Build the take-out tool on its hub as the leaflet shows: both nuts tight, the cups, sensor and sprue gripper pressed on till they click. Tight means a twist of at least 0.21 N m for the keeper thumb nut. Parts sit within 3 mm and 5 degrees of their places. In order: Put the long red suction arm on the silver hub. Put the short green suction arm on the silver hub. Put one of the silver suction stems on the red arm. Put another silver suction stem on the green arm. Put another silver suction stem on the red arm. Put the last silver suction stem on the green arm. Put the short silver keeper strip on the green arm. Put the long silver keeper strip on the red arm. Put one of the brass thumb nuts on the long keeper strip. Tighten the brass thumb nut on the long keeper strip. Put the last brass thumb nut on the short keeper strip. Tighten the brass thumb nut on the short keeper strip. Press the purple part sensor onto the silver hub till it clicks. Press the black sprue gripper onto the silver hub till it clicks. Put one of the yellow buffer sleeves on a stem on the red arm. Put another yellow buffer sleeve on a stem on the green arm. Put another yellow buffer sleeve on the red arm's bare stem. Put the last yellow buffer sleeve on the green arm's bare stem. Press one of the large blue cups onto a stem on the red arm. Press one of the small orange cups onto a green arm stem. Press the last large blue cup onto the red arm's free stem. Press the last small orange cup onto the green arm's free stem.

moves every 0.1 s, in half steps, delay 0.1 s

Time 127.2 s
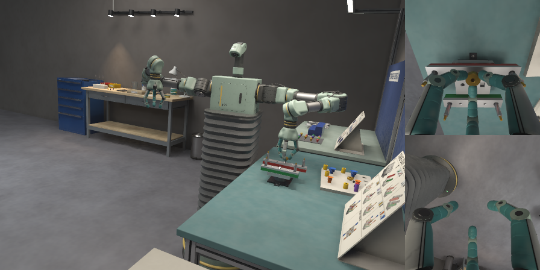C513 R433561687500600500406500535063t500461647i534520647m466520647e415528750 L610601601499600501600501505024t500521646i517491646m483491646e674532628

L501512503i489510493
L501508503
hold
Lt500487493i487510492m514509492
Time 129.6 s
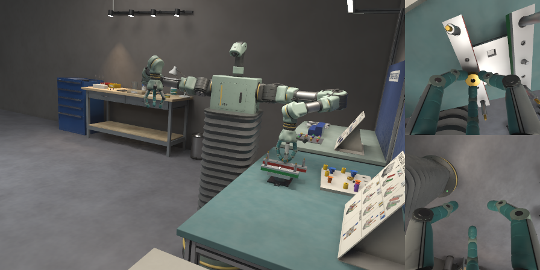C513 R434561687500600500406500535063t500461647i534520647m466520647e415527750 L611604601500600500465500406023t500520645i517491645m483491645e673529627

L497498501500652500500
L497498503500652500500e495486496
L497498503500652500500
L498498504500652500500i479515486m520513487
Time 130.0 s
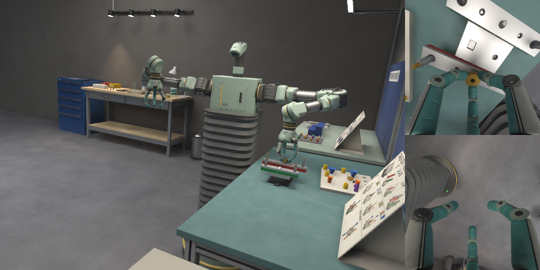C513 R434561687500600500406500535063t500461647i534520647m466520647e415527750 L611604601500600500408500460023t500520645i517491645m483491645e673527627

L498498504500652500500
L498498504502652501500
L498498504502652501500t500481491i478515486m521514487
L498498504502652501500e495504496
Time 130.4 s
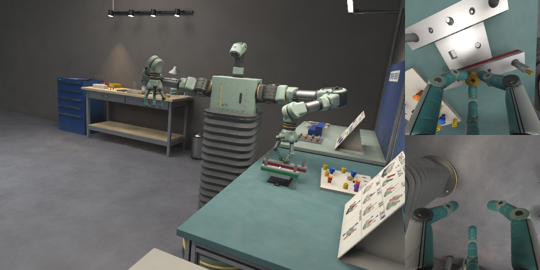C513 R434561687500600500406500535063t500461647i534520647m466520647e415528750 L611604601500600499404500529023t500520645i517491645m483491645e673526627

L498498504500652500500
L498498504500650500500i479515486
L498498504500650500500
L498498504500652500500t500482491i480515487m521513488e495504496
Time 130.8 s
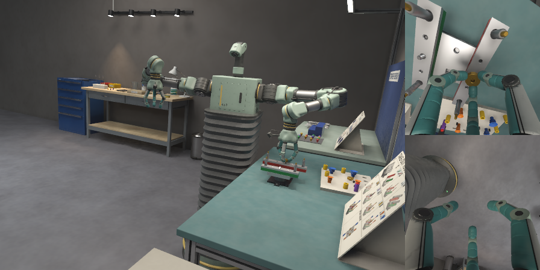C513 R434561687500600500406500535063t500461647i534520647m466520647e415527750 L610604601500600500463500593023t500520645i516491645m482491646e673526627

L500498504500652500500
L500498504500644500500
L500498504500606500500t500483492i482514488m521512488
L500498504500564500500
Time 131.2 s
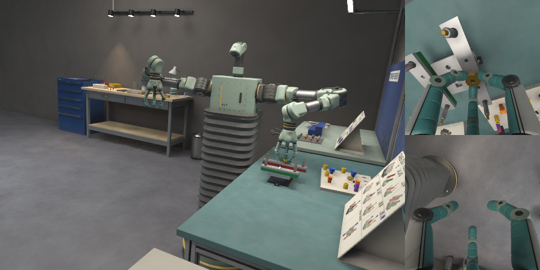C513 R433561687500600500406500535063t500461647i534520647m466520647e415527750 L610604601500600500540500592023t500520645i516491645m482491646e673526627

Lm520512488
hold
Li483514489
Lt499484492
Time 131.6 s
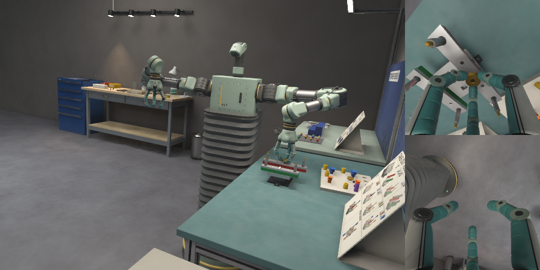C513 R433561687500600500406500535063t500461647i534520647m466520647e415527750 L610604601500600500557501582023t500520645i516491645m482491646e673526627

Lt500487494i487511492m515509492
L501498503500496500500t500496498i495504498m505503498
L501500503500492500500t500501500i501500500m499500500
L501500503500480500500t500502500i502499500m499499500
L501500503500462500500t500503500i503499500m498499500
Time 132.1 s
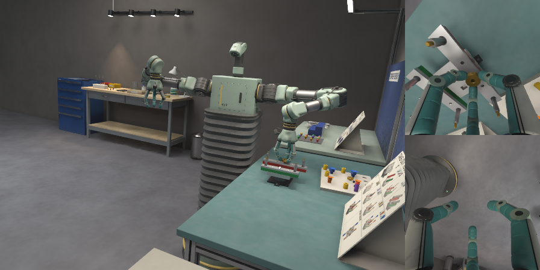C513 R433561687500600500406500535063t500461647i534520647m466520647e415527750 L610604601500600500556501583026t500521645i517490646m481490646e673526627

L501498503500428500500t500504500i503498500m497499500
L501498503500394500500t500506501i506497501m495497500
L501498503500370500500t500504501m495497500
L502498501500358500500i504498500m497497500
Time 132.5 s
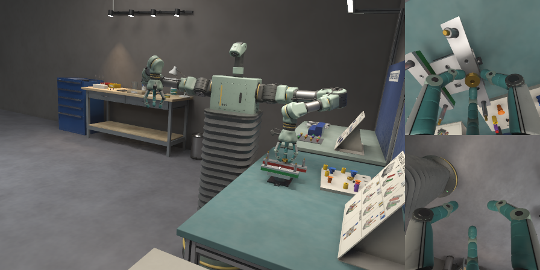C513 R433561687500600500406500535063t500461647i534520647m466520647e415527750 L610604601500600500520500598036t500527646i521487646m477488646e673527627

L502498501500354500500t500501500e500506500
L502498501499354502500t500501500i502499500m500499500
L502498501499352502500
L501496503499352502500
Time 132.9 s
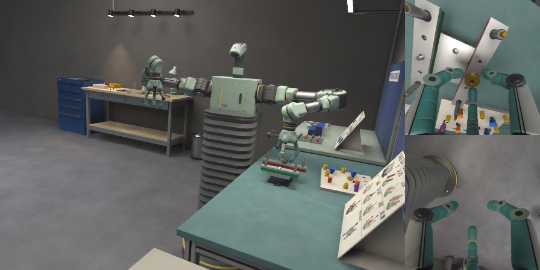C513 R433561687500600500406500535063t500461647i534520647m466520647e415528750 L610604601500600500447500585041t500528646i525486646m475486646e673528627

L501496503500352500500
L501498503500352500500
L501498503500352500500e499502497
L500498500500352500500
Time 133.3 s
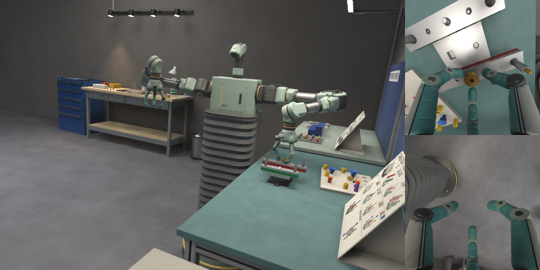C513 R433561687500600500406500535063t500461647i534520647m466520647e415528750 L610604601500600500402500522042t500529646i525486646m475486646e674530627

L500498500500352500500
L499500502500352500500
L501500503500352500500
L501498503498352499500
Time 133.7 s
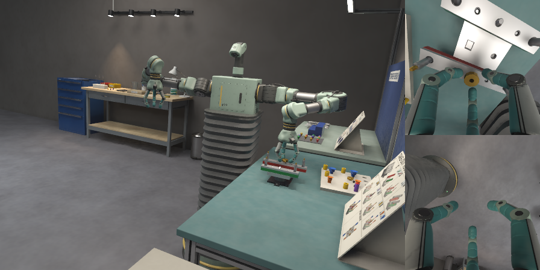C513 R433561687500600500406500535063t500461647i534520647m466520647e415528750 L610604601500600500415500447042t500529646i525486646m475486646e674531627

L501498503498352499500
L501498503498354499500
L501498503500354500500
L502498501500352500500e499506497
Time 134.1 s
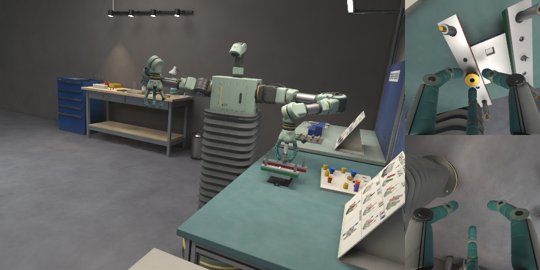C513 R433561687500600500406500535063t500461647i534520647m466520647e415528750 L610604601500600500478500403042t500529646i525486646m475486646e674533628

L502498501500352500500
L502498501500352500500
L501498503500352500500
L501496503500352500500
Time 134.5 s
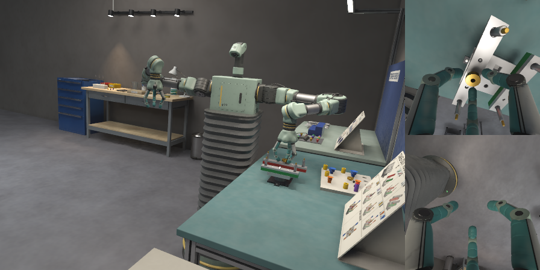C513 R433561687500600500406500535063t500461647i534520647m466520647e415528750 L610604601500600501553500415042t500529646i525486646m475486646e674534628

L501498503500352500500e502508501
L501498503498352499500
L502498501498352499500
L499498502498352499500
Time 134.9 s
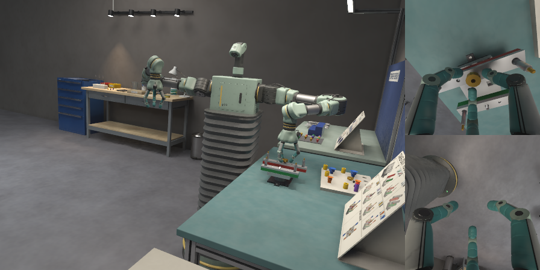C513 R433561687500600500406500535063t500461647i534520647m466520647e415528750 L610604601500600500597500477042t500529646i525486646m475486646e674536628

L499498502499352502500e500506500
L499498502499360502500
L502498501499396502500
hold
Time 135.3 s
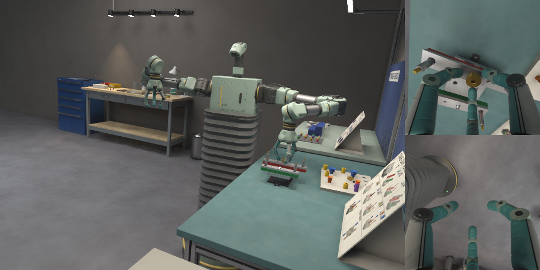C513 R433561687500600500406500535063t500461647i534520647m466520647e415528750 L610604601500600500586500551042t500529646i525486646m475486646e674537628

L502498501500474500500
hold
hold
hold
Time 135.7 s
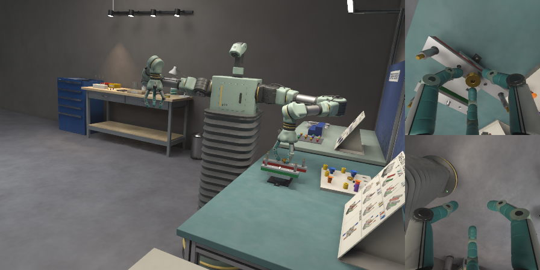C513 R433561687500600500406500535063t500461647i534520647m466520647e415528750 L610604601500600500575500566042t500529646i525486646m475486646e674537628

L501498503500502500500t500496500i497502500m503502500
L501498503500506500500t500490500i491505500m509505500
L501498503500518500500t500495499i493504498m507504498
L501498503500538500500t500498500i498501500m502501500
L501498503500574500500t500499500i499501500m502501500
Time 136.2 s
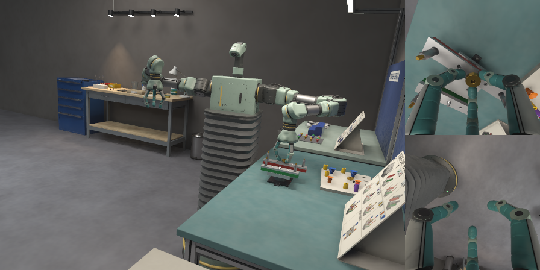C513 R433561687500600500406500535063t500461647i534520647m466520647e415528750 L610604601500600500577500564029t500522646i519489646m480489646e674537628

L501498503500610500500t500489496i489506495m513507494
L501498503500636500500t500481492i478512488m523513488
L499498502500648500500t500479489i476514484m526514483
L500496500500652500500t500486493i484510491m519510489
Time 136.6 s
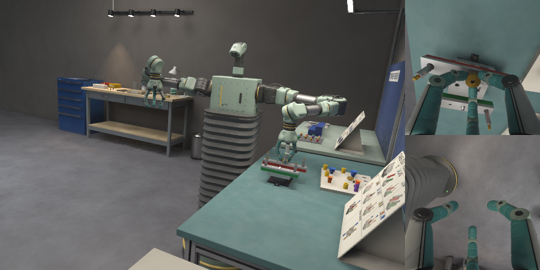C513 R433561687500600500406500535063t500461647i534520647m466520647e415528750 L610604601500600500598500521024t500520646i516491645m481490646e674537628

L499496502500654500500t500485493m520510489
L499496502500654500500t500484493i482510490m521510489
L499496502500656500500t500482491i480511488m522511487
L497496501500656500500i481511488
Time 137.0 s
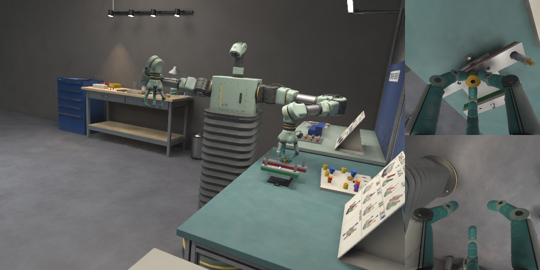C513 R434561687500600500406500535063t500461647i534520647m466520647e415528750 L611604601500600500583500444023t500520646i516491645m482490645e674536628

L497496501500656500500t500483492i481511489m521511488e498488495
L497496501500656500500
L497496503500656500500
L497496503500656500500t500484492i481510489m519511489
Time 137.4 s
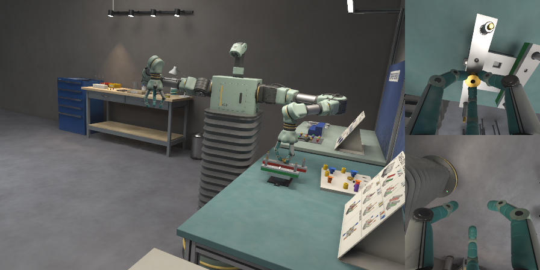C513 R434561687500600500406500535063t500461647i534520647m466520647e415528750 L611604601500600500516500401023t500520646i516491645m483490645e674535628

L498496504500656500500
Re499500497 L498496504500656500500e497486497
L498496504500656500500
L498496504500654500500
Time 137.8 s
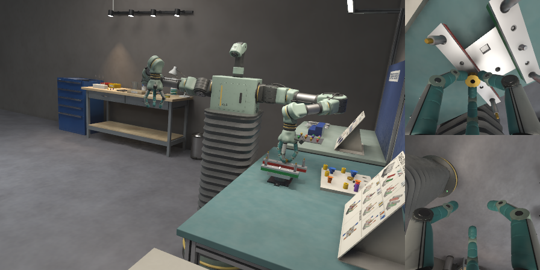C513 R434561687500600500406500535063t500461647i534520647m466520647e415528750 L611604601500600500438500421023t500520646i516491645m483490645e674533628

L498496505502654501500t500485493
L498496505502656501500
L498496505502656501500
L498496505500656500500
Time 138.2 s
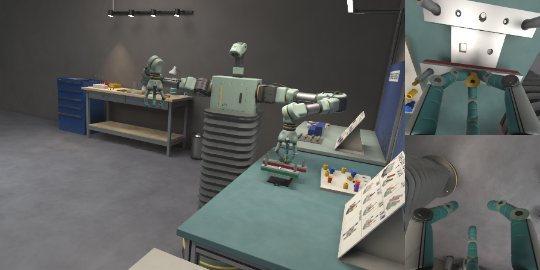C513 R434561687500600500406500535063t500461647i534520647m466520647e415528750 L610604600500600500402500481023t500520646i516491645m483490645e674532628

L498496505500654500500e493486495
L500494504500656500500
L500496504501656498500
L500496504501656498500
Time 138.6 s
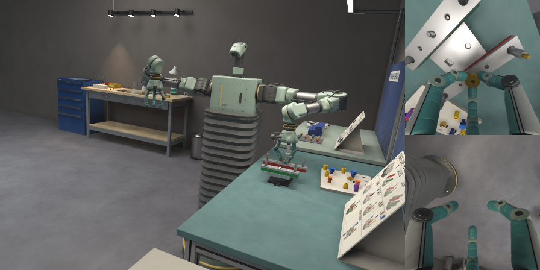C513 R434561687500600500406500535063t500461647i534520647m466520647e415528750 L610604601500600500426500567023t500519646i516490645m482490646e674530627

L500496504500654500500
L500494504500654500500e493484495
L501494503500648500500t500486493i483511489m519511489
L501494503500610500500
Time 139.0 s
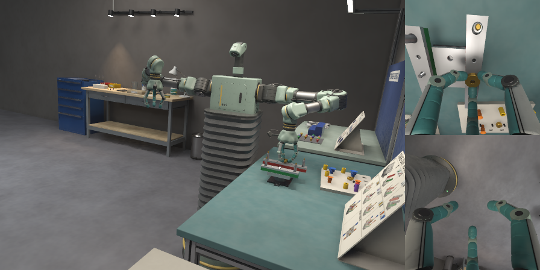C513 R433561687500600500406500535063t500461647i534520647m466520647e415528750 L610604601500600500499500600023t500519646i516490645m482490646e673529627

L501496503500566500500
Lt500488495i486510492m517509492
Lt500491496i489508494m514507493
hold
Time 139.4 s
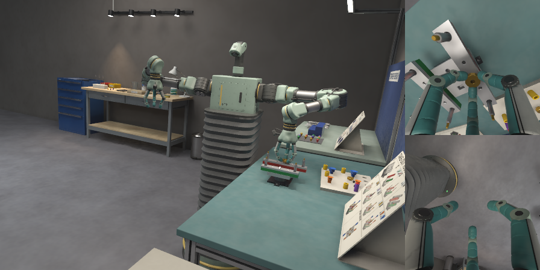C513 R433561687500600500406500535063t500461647i534520647m466520647e415527750 L610604601500600500545500589023t500519646i516490645m482490646e673527627

hold
L501496503500498500500t500493497i491506496m511505495
L501496503500494500500t500497499i497502499m504502499
L501496503500480500500t500501500i501500500m499500500
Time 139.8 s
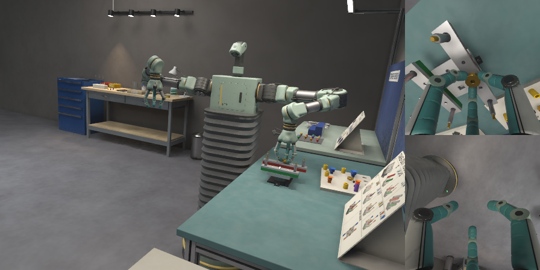C513 R433561687500600500406500535063t500461647i534520647m466520647e415527750 L610604601500600500546500589024t500520646i516490645m482490646e673527627

L501498503500462500500t500502500i502499500m498499500
L501498503500426500500t500503500i502498500m497499500
L501498503500390500500t500504500i503498500m497498500
L502498501500364500500t500506500i505497500m495497500
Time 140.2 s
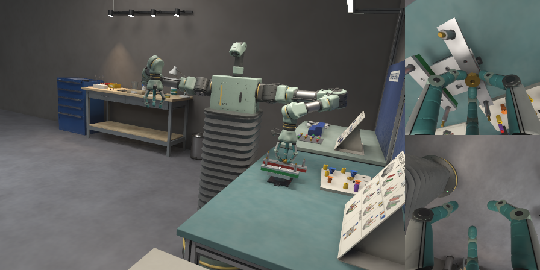C513 R433561687500600500406500535063t500461647i534520647m466520647e415527750 L610604601500600500530500595029t500522646i519489646m479488647e673528627

L502498501500352500500i505497500
L502498501500348500500m498499500
L501498503500346500500i503499501e498508499
L501498503500346500500
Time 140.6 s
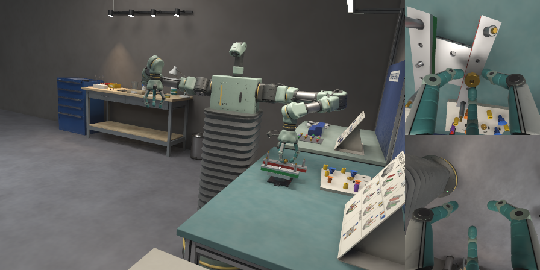C513 R433561687500600500406500535063t500461647i534520647m466520647e415527750 L610604601500600500458500591040t500528646i523486646m475485647e674530627

L501498503498344499500
L499498502498344499500t500501500
L499498502498344499500
Re499500497 L502498501499346502500e498506499
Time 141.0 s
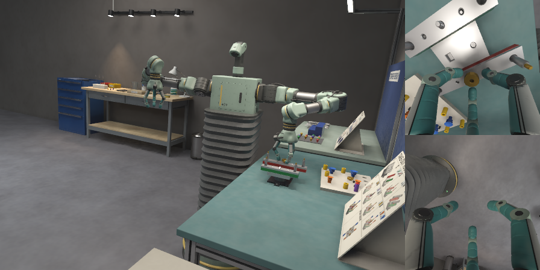C513 R433561687500600500406500535063t500461647i534520647m466520647e415527750 L610604601500600500405500531042t500528646i525486647m475486647e674531627

L502498501499346502500
L502498501499346502500
L501498503500344500500
L501498503500344500500
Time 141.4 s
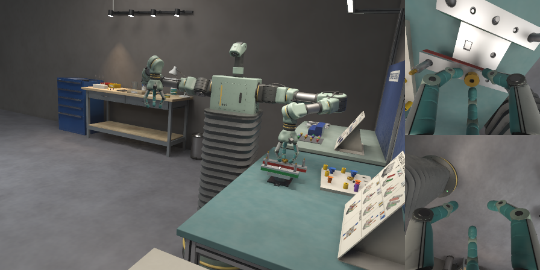C513 R433561687500600500406500535063t500461647i534520647m466520647e415528750 L610604601500600500412500452042t500529646i525486647m475486647e674532628

L501498503500344500500
L501498503500346500500
L501498503500346500500e497506497
L499498502500346500500
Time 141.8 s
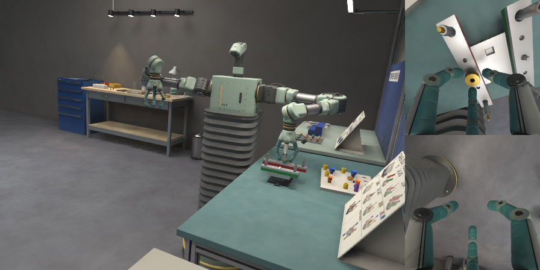C513 R433561687500600500406500535063t500461647i534520647m466520647e415527750 L610604601500600500476500403042t500529646i525486647m475486647e674534628

L500496500500344500500
L500496500500344500500
L502498501500344500500
L501498503500344500500
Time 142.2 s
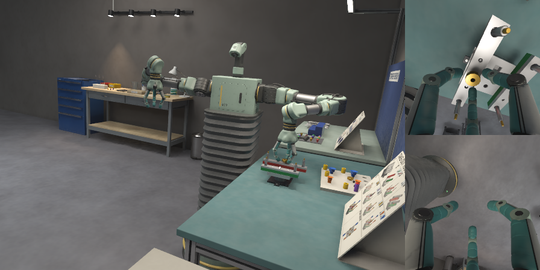C513 R433561687500600500406500535063t500461647i534520647m466520647e415528750 L610604601500600500546500411042t500529646i525486647m475486647e674535628

L501498503500346500500
L501498503500346500500e499502497
L501498503500346500500
L502498501500344500500
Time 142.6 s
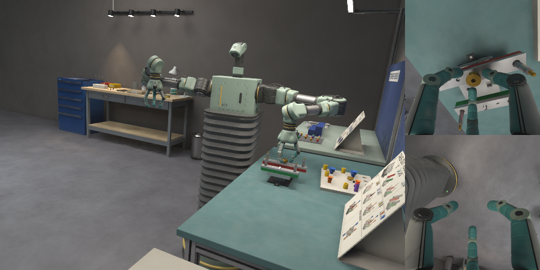C513 R433561687500600500406500535063t500461647i534520647m466520647e415528750 L610604601500600500599500483042t500529646i525486647m475486647e674537628

L501498503500352500500
L501498503500390500500
hold
L502498501500472500500
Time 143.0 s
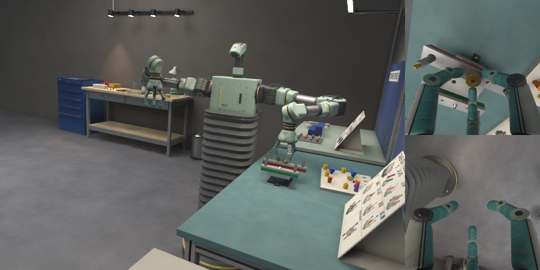C513 R433561687500600500406500535063t500461647i534520647m466520647e415528750 L610604601500600500582500557042t500529646i525486647m475486647e674538628

hold
hold
hold
L501498503500502500500t500497500i496502500m504502500
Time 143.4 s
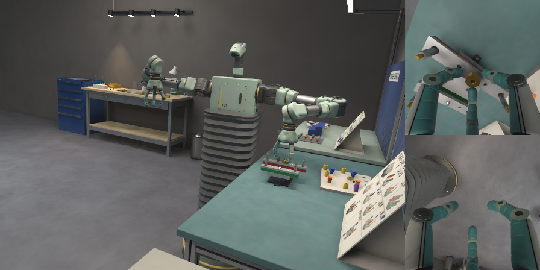C513 R433561687500600500406500535063t500461647i534520647m466520647e415528750 L610604601500600500575500566042t500529646i525486647m475486647e674538628

L501498503500506500500t500489500i495502500m509505500
L501498503500520500500i495502500m504502500
L501498503500538500500t500496500i495503500m505503500
L499498502500574500500t500501500i495503500m501500500
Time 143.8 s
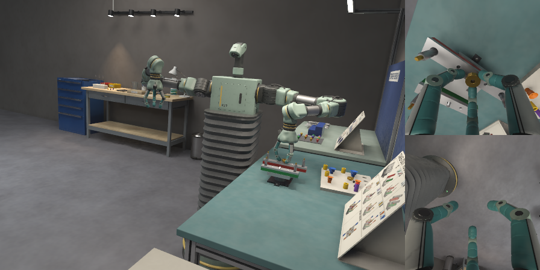C513 R433561687500600500406500535063t500461647i534520647m466520647e415528750 L610604601500600501578500563030t500521647i521488647m480488647e674538628

L500498500500608500500t500496499i495503498m506503498
L499498502500636500500t500488495i488507493m515508492
L501498503500648500500t500485493i486509491m518510490
L499498502499654502500t500487494i488507493m515508492
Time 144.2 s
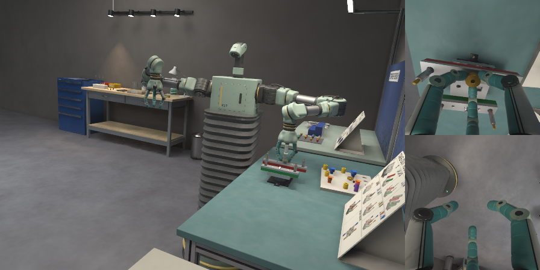C513 R433561687500600500406500535063t500461647i534520647m466520647e415528750 L610604601500600501599500513025t500521646i516490646m482490646e674538628

L499496502499654502500t500487494i488507493m516508492
L499496502500654500500t500486494i486508492m517509491
L499496502500656500500t500485493i485509491m518510490
L499496502500656500500e496486494
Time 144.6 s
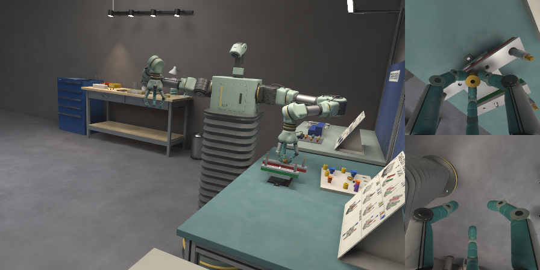C513 R434561687500600500406500535063t500461647i534520647m466520647e415528750 L611605601500600500577500437024t500520646i516490645m482490646e674537628

L499496502500656500500i485509492m517510491
L498496504500656500500
L497496503500656500500
L498496504500656500500
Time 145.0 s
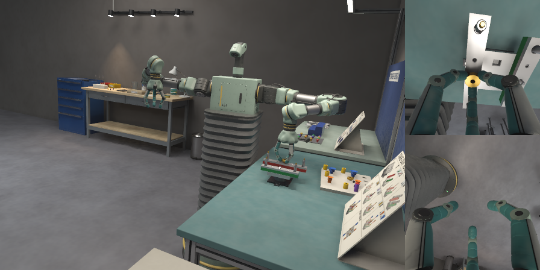C513 R434561687500600500406500535063t500461647i534520647m466520647e415528750 L611605601500600500506500400024t500520646i517491646m483490646e674535628

L498496504500654500500
L498496504500654500500
L498496504500654500500e498486495
L498496504500656500500i484508492m515511492
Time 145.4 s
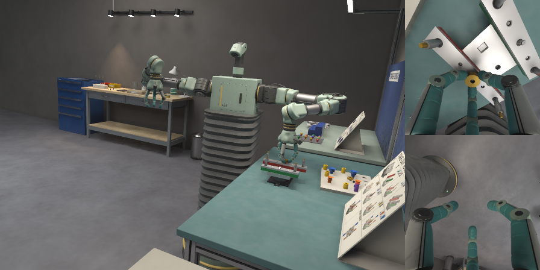C513 R434561687500600500406500535063t500461647i534520647m466520647e415528750 L610605601500600500431500427024t500520646i517491646m483489646e674534628

L498494504500656500500
L498496504500656500500
L498496504500656500500
L500496504500656500500t500487494i486509492m515510491
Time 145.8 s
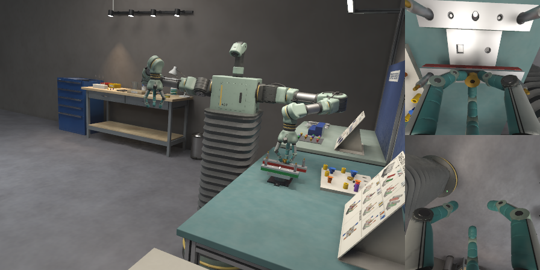C513 R434561687500600500406500535063t500461647i534520647m466520647e415527750 L610605601500600499400500491024t500519646i517490646m482489646e674532628

L500496504501656498500
Re499500497 L500494504501654498500t500488495m515510492e494484493
L500496504501654498500i487509492
L500494504502654501500
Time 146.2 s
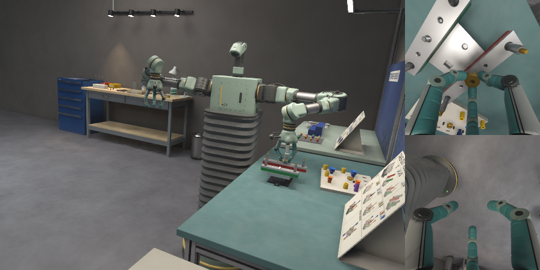C513 R434561687500600500406500535063t500461647i534520647m466520647e415527750 L610605601500600500433500574024t500519646i517490646m482489646e674531627

L501496503502656501500
L501494503500656500500
L499496502500648500500i487508493m514510492
L499494502500610500500
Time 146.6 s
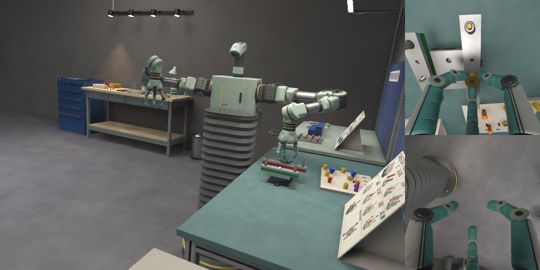C513 R433561687500600500406500535063t500461647i534520647m466520647e415528750 L610605601500600500508500600024t500519646i517490646m482489646e674529627

hold
L499494502500528500500t500492496i493506496m510506495
hold
hold
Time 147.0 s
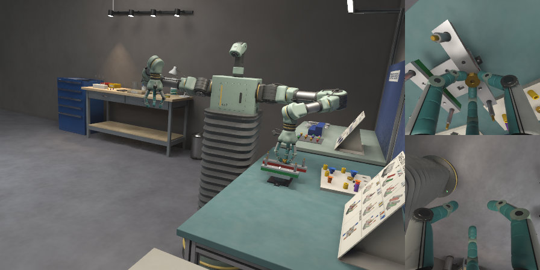C513 R434561687500600500406500535063t500461647i534520647m466520647e415528750 L610605601500600500544500590024t500519646i516489646m481490647e673529627

Lm511506494
L501496503t500493497i494504497m509505496
L501496503500498500500t500498499i498501499m503502499
L501496503500494500500t500501500i501500500m499500500
L501496503500482500500t500502500i502499500m498499500
L501498503500462500500t500503500i503498500m497498500
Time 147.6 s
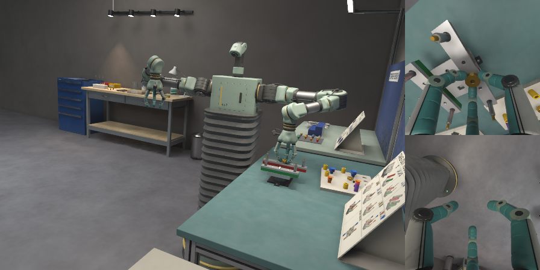C513 R434561687500600500406500535063t500461647i534520647m466520647e415527750 L610605601500600500545500589026t500521646i517489646m481489647e673529627

L501498503500426500500t500504500i504498500m497498500e498500499
L501498503500390500500t500506500i505497500m496497500
L502498501500364500500t500505500i505498501
L501498503500352500500
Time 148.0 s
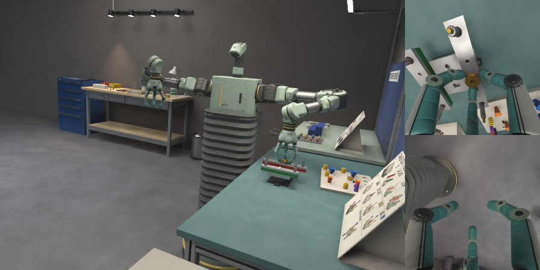C513 R433561687500600500406500535063t500461647i534520647m466520647e415528750 L610605601500600500515500599035t500526646i521487646m477487647e673529627

L501498503498348499500
L501498503498346499500
L501498503498344499500e499506497
L501498503499344502500
